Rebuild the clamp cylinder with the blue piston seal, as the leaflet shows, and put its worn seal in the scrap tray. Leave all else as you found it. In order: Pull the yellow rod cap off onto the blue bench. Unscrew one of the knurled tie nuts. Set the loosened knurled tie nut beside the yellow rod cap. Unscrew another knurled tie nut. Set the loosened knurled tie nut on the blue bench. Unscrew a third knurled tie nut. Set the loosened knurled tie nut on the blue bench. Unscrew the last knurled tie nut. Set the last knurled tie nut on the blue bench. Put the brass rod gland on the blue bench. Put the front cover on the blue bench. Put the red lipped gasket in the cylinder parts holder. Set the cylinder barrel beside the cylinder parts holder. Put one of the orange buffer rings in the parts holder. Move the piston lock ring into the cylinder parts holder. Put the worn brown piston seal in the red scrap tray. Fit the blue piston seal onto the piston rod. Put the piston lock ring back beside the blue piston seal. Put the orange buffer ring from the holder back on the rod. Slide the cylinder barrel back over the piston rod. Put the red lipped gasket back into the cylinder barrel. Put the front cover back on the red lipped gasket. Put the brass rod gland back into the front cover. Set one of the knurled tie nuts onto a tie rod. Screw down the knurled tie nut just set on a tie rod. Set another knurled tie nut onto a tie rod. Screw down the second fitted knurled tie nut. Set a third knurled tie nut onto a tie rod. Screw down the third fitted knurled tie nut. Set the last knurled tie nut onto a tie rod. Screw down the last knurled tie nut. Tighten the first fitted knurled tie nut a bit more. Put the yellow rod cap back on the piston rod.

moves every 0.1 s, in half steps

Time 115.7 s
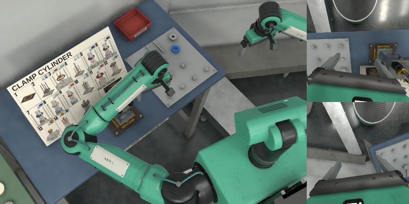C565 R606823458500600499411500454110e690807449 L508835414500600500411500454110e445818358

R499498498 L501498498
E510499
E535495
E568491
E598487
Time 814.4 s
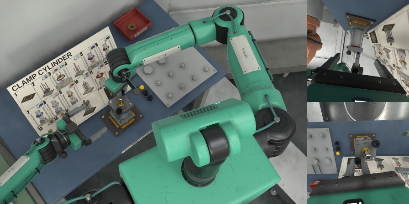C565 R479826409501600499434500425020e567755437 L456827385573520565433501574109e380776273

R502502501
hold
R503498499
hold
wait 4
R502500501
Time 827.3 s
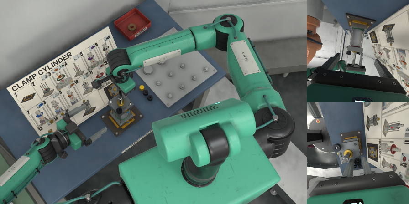C565 R479827410499600499428500570027e568764436 L456827385573520565433501574109e380776273

R503498499502394501500
R503498499502386501500
R503496497500386500500
R504498499500386500500
R503498499500386500500
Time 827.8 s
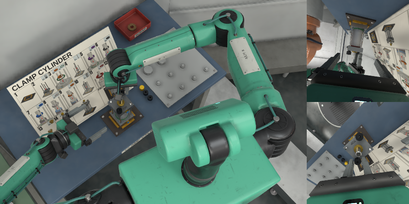C565 R479827409500600499403500474027e567759436 L456827385573520565433501574109e380776273

R503500499500390500500
R503498499500400500500
R503498499500438500500
R503498499500476500500
hold
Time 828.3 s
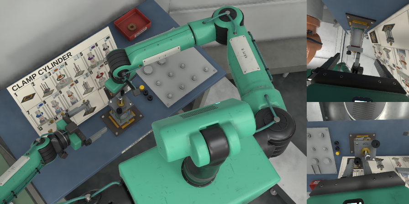C565 R479827409500600499434500425027e567756437 L456827385573520565433501574109e380776273

R504498501500500500491
hold
R503498499
hold
R503498499500506500500
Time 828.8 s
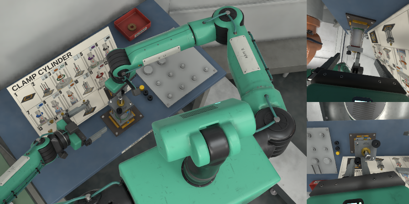C565 R479827409500600499433500425020e567756437 L456827385573520565433501574109e380776273

R503500499500532500497
R503500499500562500500
R503500497500588500500
R501500496500606500500
R501500496499614502500e501514498
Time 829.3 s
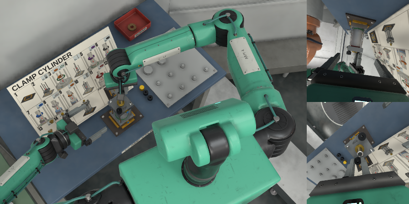C565 R479827410500600499401500487020e567759436 L456827385573521565433501574109e380776273

R501500496499614502500
R501500496500614500500
R501500498500614500500
R501500498499610502500
R501500498499600502500
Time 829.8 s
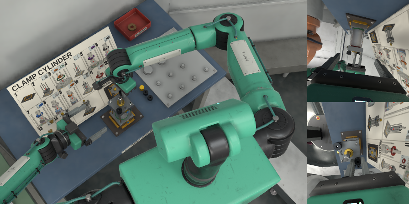C565 R479827410499600500437500577020e568763436 L456827385573521565433501574109e380776273

R499500497499564502500
hold
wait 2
R503498499500500500500
hold
hold
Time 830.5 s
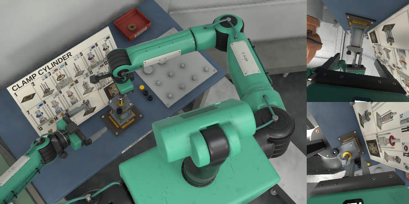C565 R479827410500600500453500588020e568764435 L456827385573520565433501574109e380776273

hold
R503498499500500500500
hold
hold
hold
R503498499500500500507
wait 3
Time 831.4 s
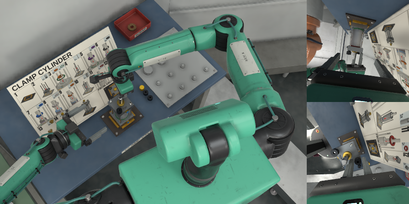C565 R479827410500600500453500588027e568764435 L456827385573520565433501574109e380776273

R503498499499492502500
R501500498499464502500
R501500498499434502500
R503498499500410500500
R504498499500394500500
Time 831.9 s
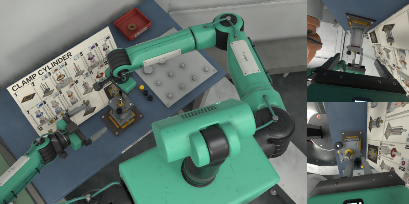C565 R479827410499600499421500561027e568762436 L456827385573520565433501574109e380776273

R503498497500386500500
R505498497500386500500
R503498499499386502500
R502500501499386502500
R502498501500390500500
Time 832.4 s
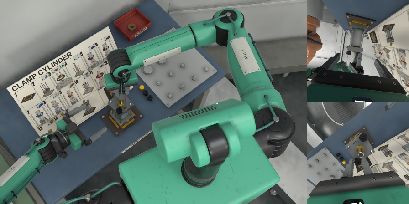C565 R479827409500600499407499462027e567758437 L456827385573520565433501574109e380776273

R503496499500404500500
R503498499500442500500
R504500499500478500500
hold
R503498499502502501491
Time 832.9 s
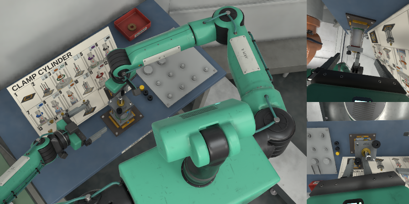C565 R479827409500600499434499425027e567756437 L456827385573520565433501574109e380776273

hold
R503498499500500500500
hold
R503498499500508500497
R503496499500534500500
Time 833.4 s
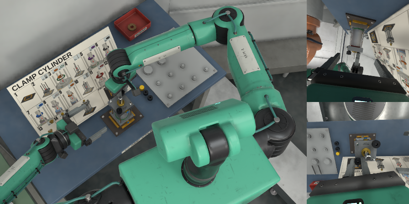C565 R479827409500600499432500427020e567756437 L456827385573520565433501574109e380776273

R501496498500564500500
R501498498500590500500
R502498501500606500500
R502498501499614502500
R502498501500616500500
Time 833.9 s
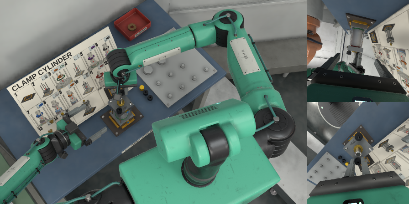C565 R479827409500600499400500499020e568760436 L456827385573520565433501574109e380776273

R500498500500614500500
R500498500502614501500
R503498499502610501500
R503498499500596500507
R503498499500558500500
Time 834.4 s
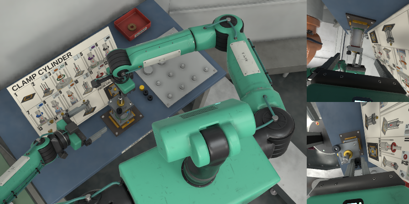C565 R479827410500600500444500583021e568765435 L456827385573520565433501574109e380776273

hold
hold
R503500499499494502500
R503498499499466502500
R503498499500436500500
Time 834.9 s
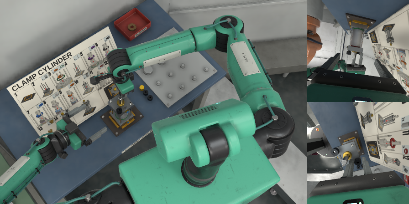C565 R479827410499600499444500583027e568765435 L456827385573520565433501574109e380776273

R503498499500410500500
R504498499500394500500
R504498499502386501500e496474505
R504498499500384500500
R503498499500384500500
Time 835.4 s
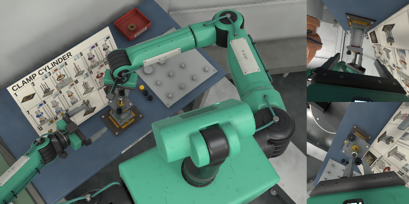C565 R479827409500600499400500503027e567759436 L456827385573520565433501574109e380776273

R503498499499386502500
R503498499500390500500
R503498499500404500500
R503498499500442500500
R503498499500478500500
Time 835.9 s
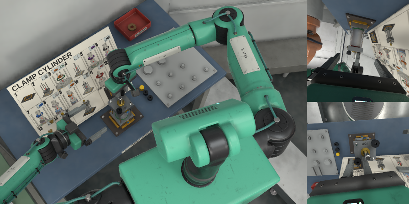C565 R479827409500600499432499426027e567756437 L456827385573520565433501574109e380776273

hold
R503498499500500500491
hold
hold
R503498499500502500497
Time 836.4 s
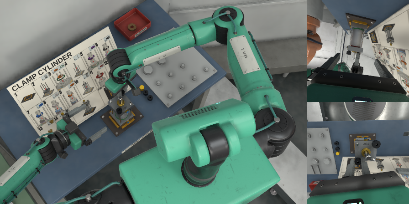C565 R479827409501600499434500425020e567756437 L456827385573520565433501574109e380776273

R503498499500508500500
R503498499500534500500
R502498501500564500500
R502498501500592500500
R503496499500608500500
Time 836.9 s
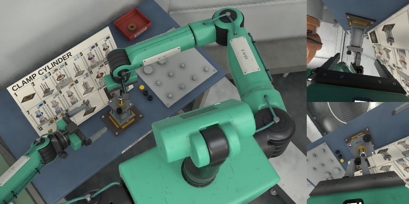C565 R479827409500600499405500469020e567758437 L456827385573520565433501574109e380776273

R503496499502612501500
R503496499500614500500
R503496499500614500500
R503496499500614500500
R503498499500610500500
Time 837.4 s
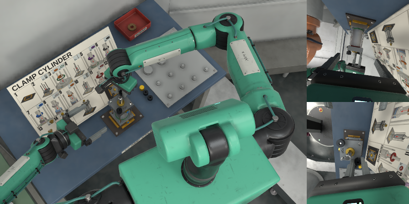C565 R479827410500600499425500566020e568762436 L456827385573520565433501574109e380776273

R501498498500598500500
R501498496500558500500
R501498496500522500500
hold
hold
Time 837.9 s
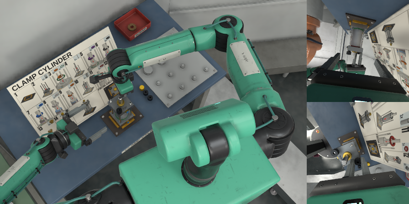C565 R479827410500600500453500588020e568765435 L456827385573520565433501574109e380776273

R503498499499498502507
hold
hold
hold
R503498499500492500500
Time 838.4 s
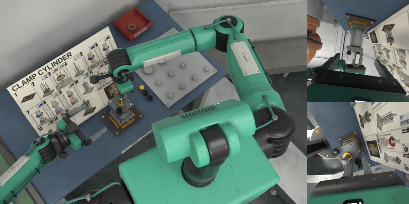C565 R479827410499600499452500588027e568765435 L456827385573520565433501574109e380776273

R504498499500466500500
R504498499502436501500
R504498499502410501500
R503498499500394500500
R501498498500386500500
